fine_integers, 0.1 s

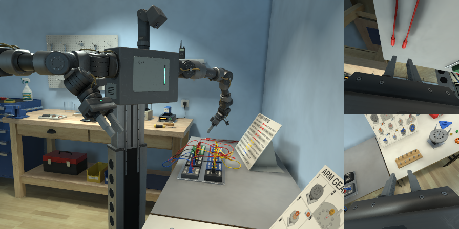R 467 -361 331, 65 30 -70, 42 -91 0, 32. L -118 721 76, -41 -33 -85, 62 -79 0, 28. Base. Camera 1151 -691 513, -76 62 -16, 63 78 3
46679,-36107,33092,-26916,-5973,-11260,3244,-11803,72080,7648,27035,9315,-7667,2844,0,0,0

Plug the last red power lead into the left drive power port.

46680,-36119,33089,-26919,-5975,-11258,3244,-11526,71892,6024,26987,9461,-7760,2844,1,1,2
